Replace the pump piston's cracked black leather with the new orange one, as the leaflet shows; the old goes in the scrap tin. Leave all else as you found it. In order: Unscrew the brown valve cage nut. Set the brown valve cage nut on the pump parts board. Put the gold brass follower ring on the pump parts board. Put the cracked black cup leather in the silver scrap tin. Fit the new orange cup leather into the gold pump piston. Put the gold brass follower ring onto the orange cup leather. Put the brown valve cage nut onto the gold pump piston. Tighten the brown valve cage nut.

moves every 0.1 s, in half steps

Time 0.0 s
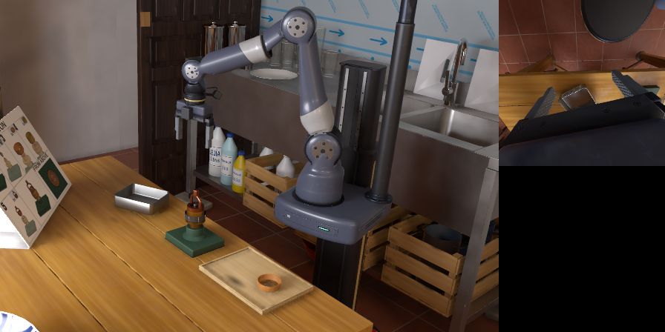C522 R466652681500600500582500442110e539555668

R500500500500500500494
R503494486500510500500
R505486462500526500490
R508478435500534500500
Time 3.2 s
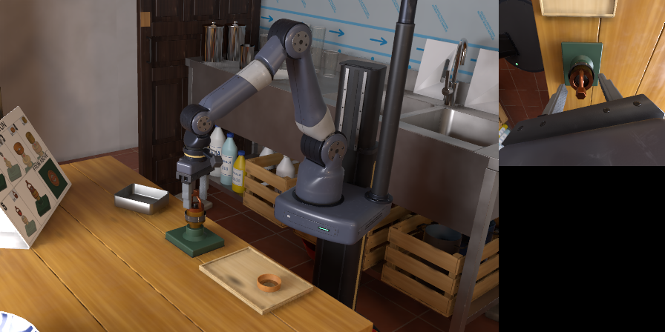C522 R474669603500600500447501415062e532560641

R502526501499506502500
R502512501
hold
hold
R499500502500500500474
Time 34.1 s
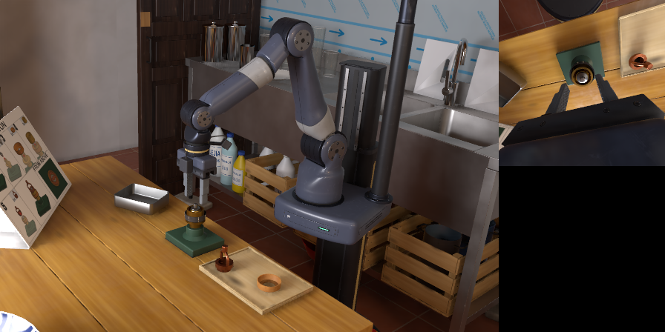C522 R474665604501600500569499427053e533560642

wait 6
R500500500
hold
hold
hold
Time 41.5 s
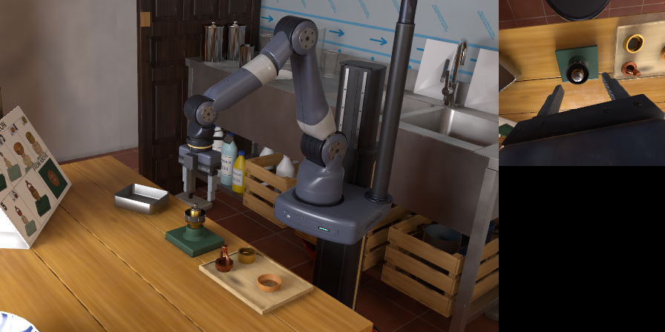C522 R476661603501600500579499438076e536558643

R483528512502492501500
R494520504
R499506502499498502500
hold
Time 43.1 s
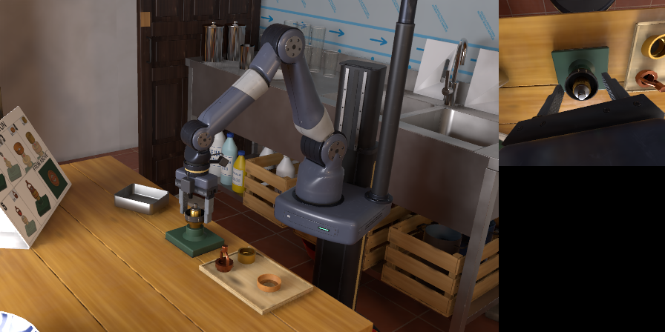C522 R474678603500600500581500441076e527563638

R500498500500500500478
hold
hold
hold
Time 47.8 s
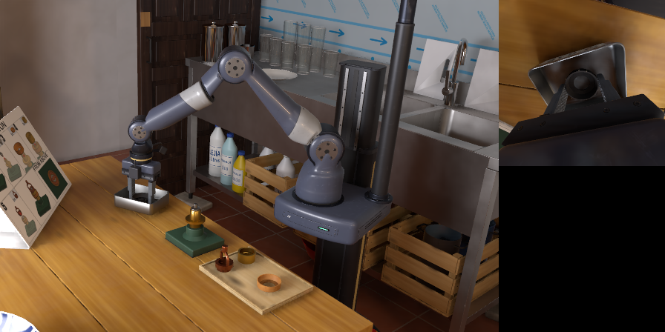C522 R428693658500600500592500462058e495584661

R502512501
R502502501500500500514
R500500500
hold
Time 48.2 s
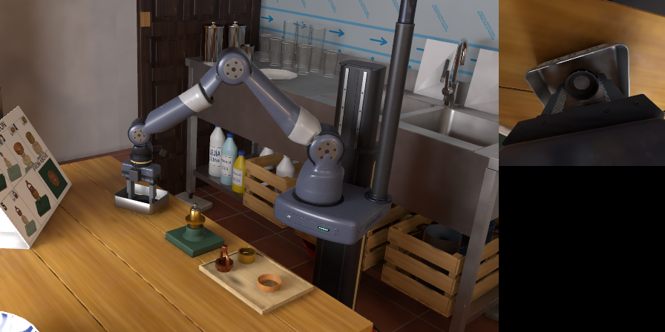C522 R428696659500600500592500462069e495585661

hold
hold
hold
R503472499
R503444499
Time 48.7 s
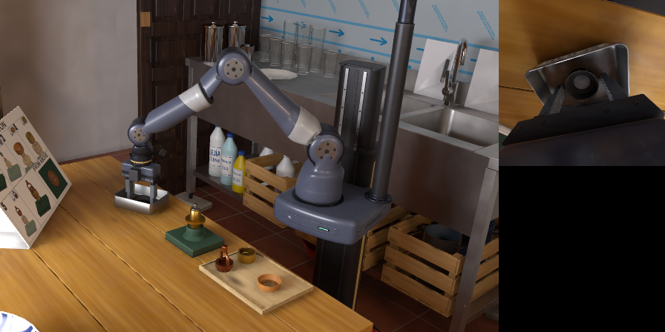C522 R428694658500600500592500462072e495584660

R509418491500502500500
R519408480500506500500
R537412462500508500500
R552428445500508500504
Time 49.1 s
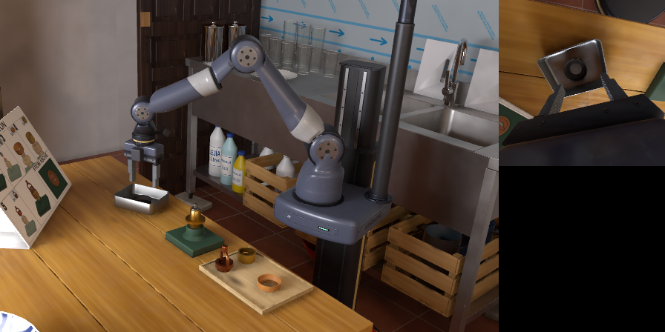C522 R432676654500600500591500459072e505574659

R563444431500508500500
R568460426499508497500
R571470424499508497500
R572478422500508500500
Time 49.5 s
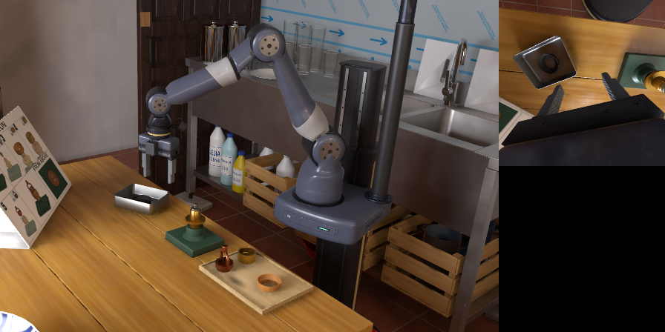C522 R446666638500600500588500453076e518565653

R573486420500508500500
R573490420498508499500
R574492418498508499500
R576496419498508499500
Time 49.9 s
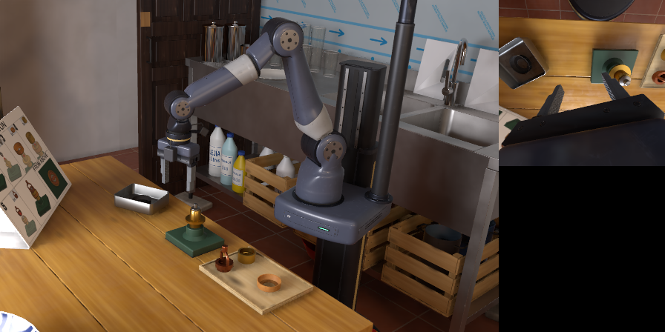C522 R462664620499600500585501448076e528560648

R573498420501508498500
R573496420501508498500
R574496418498508499500
R574496418498508499504
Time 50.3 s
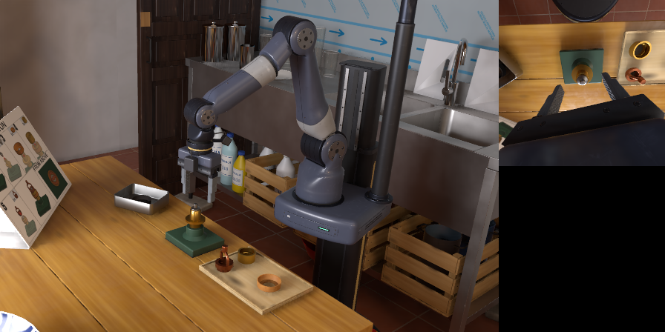C522 R478663603500600501582501442076e536558642

R573496420498508499500
R573498420498508499500
R574500418498508499500
R574502418500508500500
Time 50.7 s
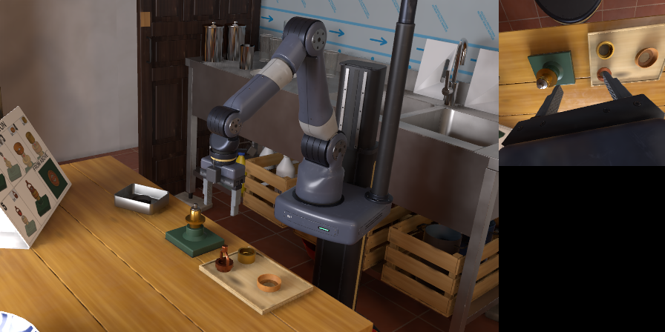C522 R492663587500600500579500438080e542558637

R573506420500508500500
R573510420498508499503
R571518424498506499500
R569526425498506499500
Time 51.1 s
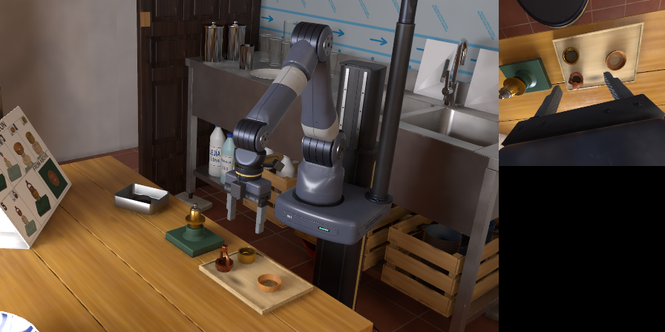C522 R507665570499600500575501433083e545560628

R566540426499508497495
R560552434499508497500
R547564450498508499500
R533568465497508501500
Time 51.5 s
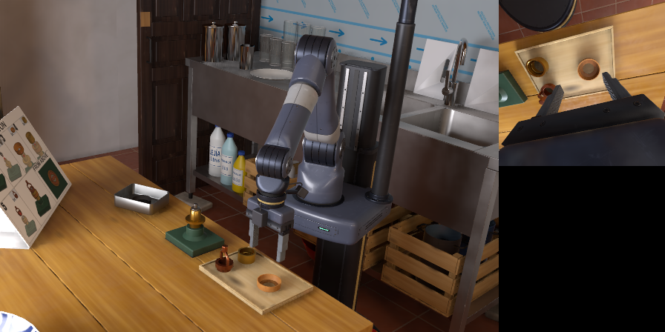C522 R522676553500600500570500429078e547567615

R518560482498508499500
R508546493500508500500
R500522500
R499506502
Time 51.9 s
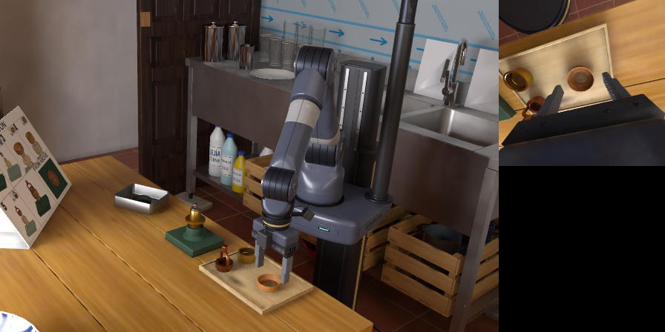C522 R525686550500600501566501425078e547572609

R499498502498500499500
R501498503
R499502502
R496518503
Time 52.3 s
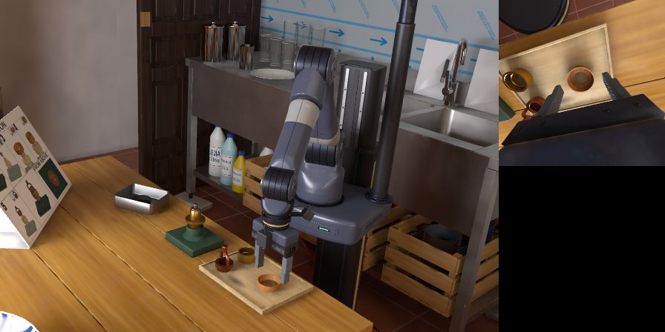C522 R525687550500600500566500425078e546572609

R492534503
R494536504
R497528501
R501514503
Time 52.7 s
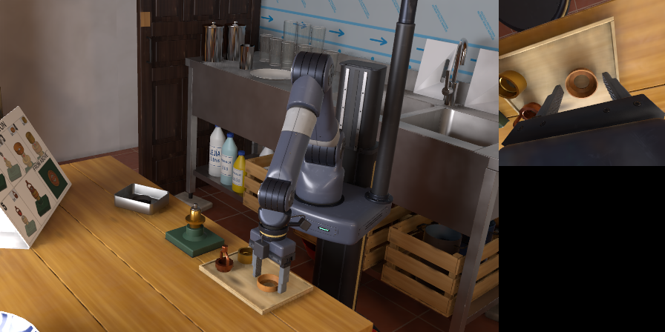C522 R524694550500600500566500425078e545575605

R501504503
hold
R499498502500500500475
hold
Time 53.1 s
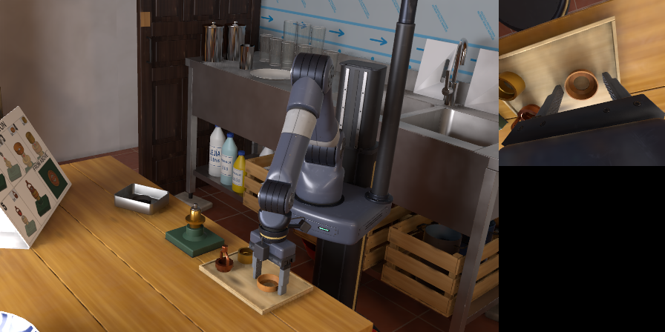C522 R524695550500600500566500425076e545575605

hold
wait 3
R499498502500500500493
R499498502500500500504
hold
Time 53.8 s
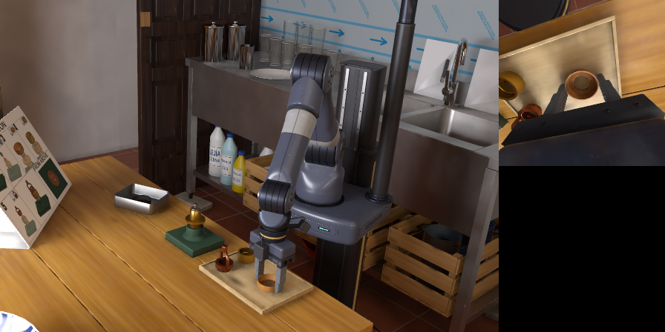C522 R524695550500600500566500425059e544575605

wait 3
R498476504
R494452508
R480436523500502500500
R463430542
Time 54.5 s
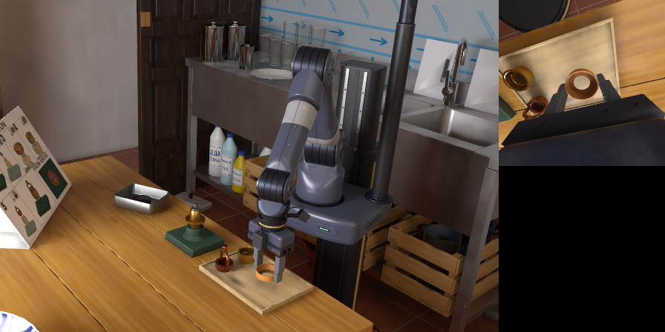C522 R522686552500600500566500425059e545571610

R449434557500502500500
R440444566500502500500
R436456571500502500500
R432464574500502500500
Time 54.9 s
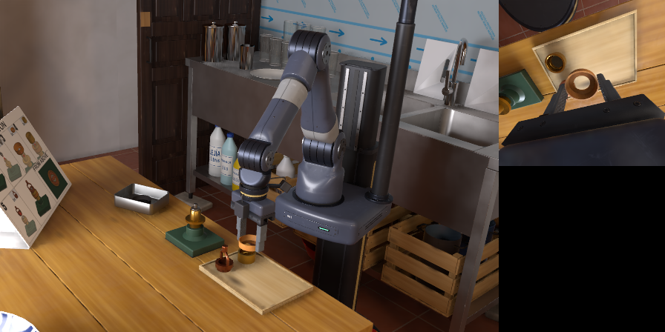C522 R509674566500600499565499424059e543563623

R430468574502504501500
R430470574
R432470574
R431470575500502500500
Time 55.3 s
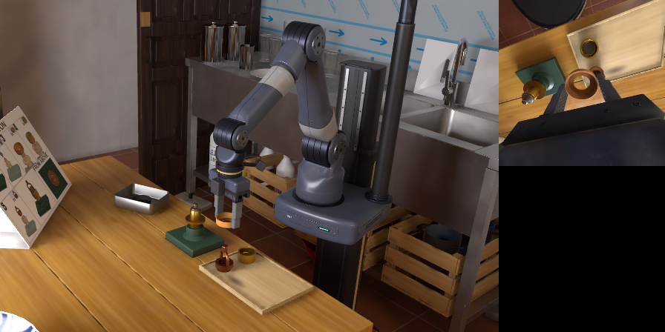C522 R494667582500600500564500423059e540560633

R431470575
R430472573500502500500
R438482567502502501500
R447494558502504501500
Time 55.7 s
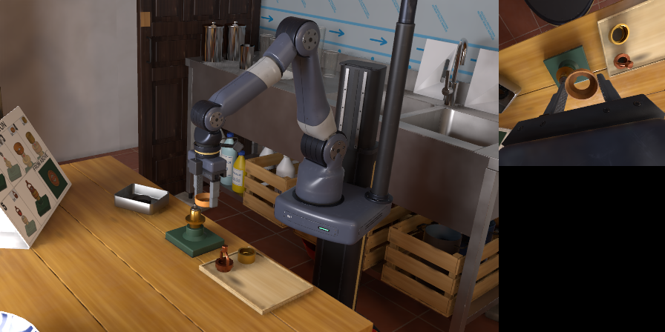C522 R480662597501600499562499422059e536559641

R463510539
R477520524
R490516511
R497504505499502502500
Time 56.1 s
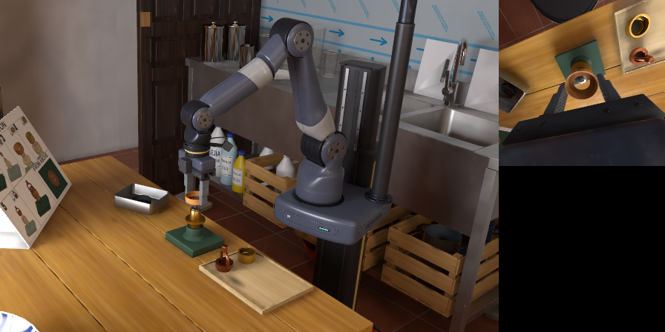C522 R474665603501600500561500421059e533560642

hold
hold
R502500501
R502504501
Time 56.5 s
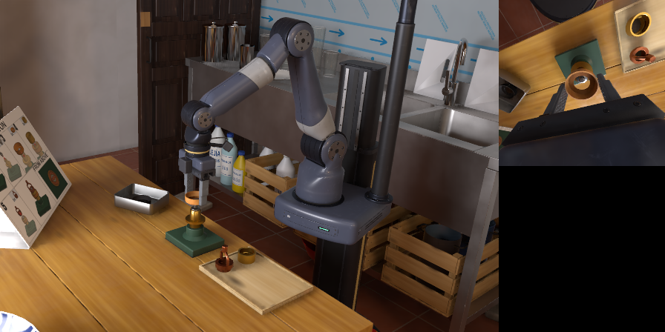C522 R474665603500600500561500420059e533560642

R500506500
R500506500
R500506500
R502508501
